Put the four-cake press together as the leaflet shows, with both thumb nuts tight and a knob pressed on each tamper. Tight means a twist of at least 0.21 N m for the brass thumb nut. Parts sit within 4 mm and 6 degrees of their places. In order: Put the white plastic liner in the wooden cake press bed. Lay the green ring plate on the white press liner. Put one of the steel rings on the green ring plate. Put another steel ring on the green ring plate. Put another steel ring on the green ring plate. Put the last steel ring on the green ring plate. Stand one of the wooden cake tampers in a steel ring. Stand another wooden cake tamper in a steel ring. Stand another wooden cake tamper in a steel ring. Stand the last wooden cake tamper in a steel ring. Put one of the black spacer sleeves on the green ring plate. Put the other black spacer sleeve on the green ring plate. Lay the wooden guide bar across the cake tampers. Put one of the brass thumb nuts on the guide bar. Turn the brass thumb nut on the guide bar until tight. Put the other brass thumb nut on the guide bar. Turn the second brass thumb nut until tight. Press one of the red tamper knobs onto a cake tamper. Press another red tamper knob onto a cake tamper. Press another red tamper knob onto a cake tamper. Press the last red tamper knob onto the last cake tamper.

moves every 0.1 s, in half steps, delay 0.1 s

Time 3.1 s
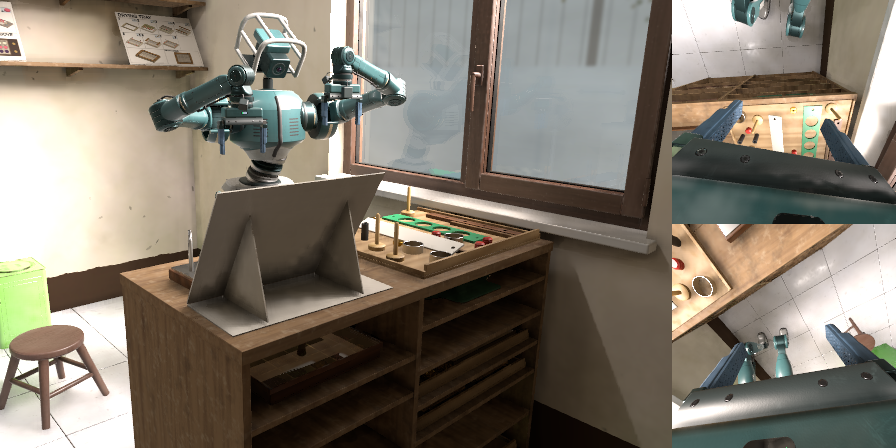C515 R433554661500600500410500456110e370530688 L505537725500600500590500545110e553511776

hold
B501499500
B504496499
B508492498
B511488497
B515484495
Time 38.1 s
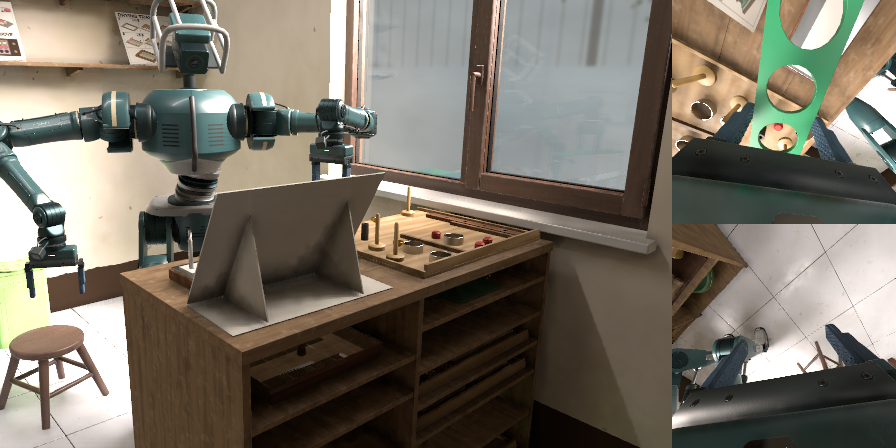C515 R316644603500600500405500470110e266543636 L495575621500600500416500554080e521533688

Re496506504 L428498445500514500500
L428496442499512501500e473486423
Re498506504 L428504442500510500500
L431498439499510501500
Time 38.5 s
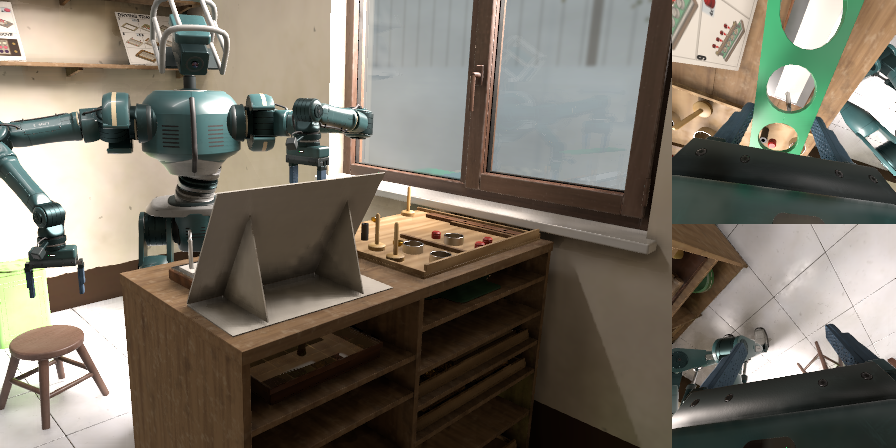C515 R315644603500600500404500470110e266544636 L481575610500600500421500561080e517532675

L430504442500510500500
L432500441500510500500
L431502439500510500500
L432502441497510500500e446490435
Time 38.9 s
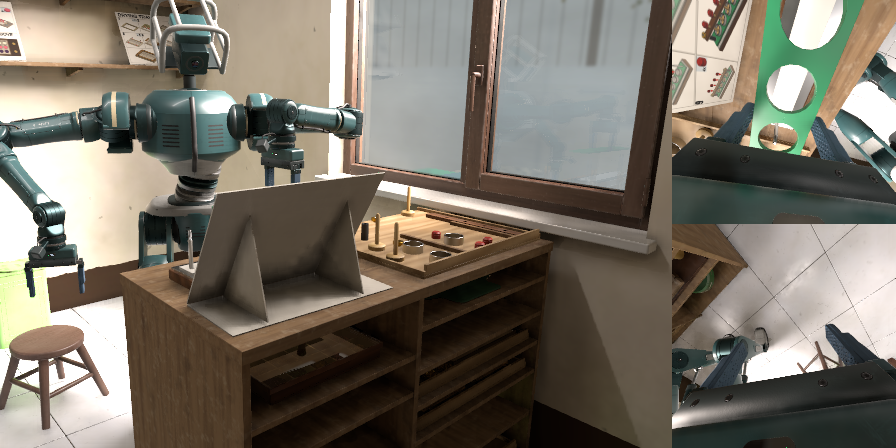C515 R316644603500600500404500470110e266544636 L467576597500600500425500567080e508531658

L439502448497508500500
L450506459499506501500
L469520477500504500500
L487528490
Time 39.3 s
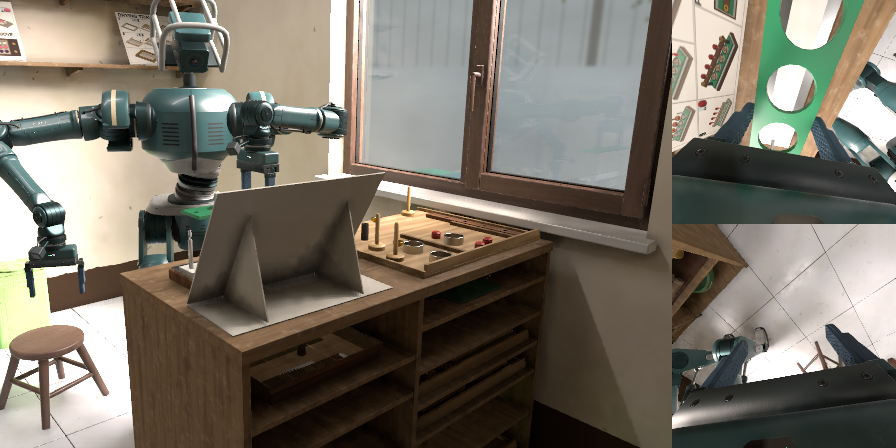C515 R316644603500600500405500470110e266544636 L453577585500600500430500571080e496530645

L497528497
L500522500
L499512501
hold
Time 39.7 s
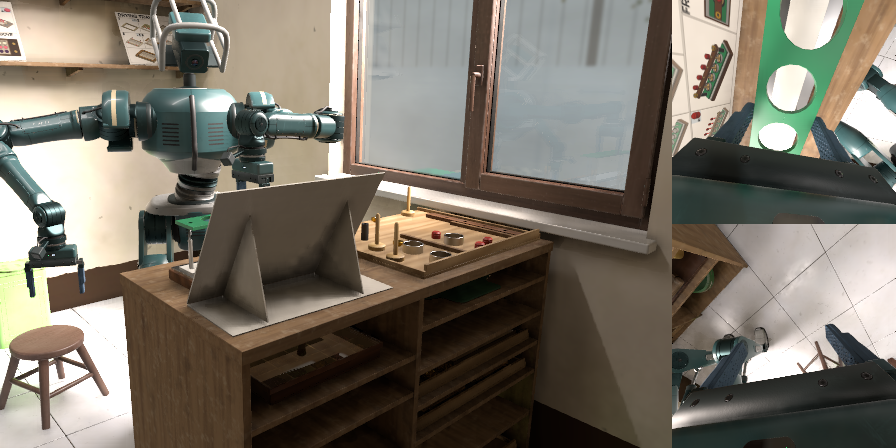C515 R316644603500600500405500470110e266544636 L452583584500600500430500572080e496533645

hold
hold
L499500501
L498502504
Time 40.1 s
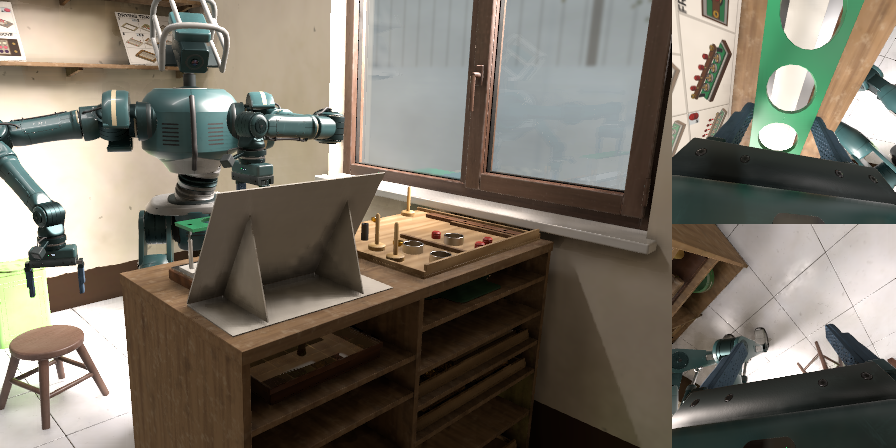C515 R316644603500600500404500470110e266544636 L452583584500600500430500572080e496533645

L497504506
L498504504
L499502501
hold
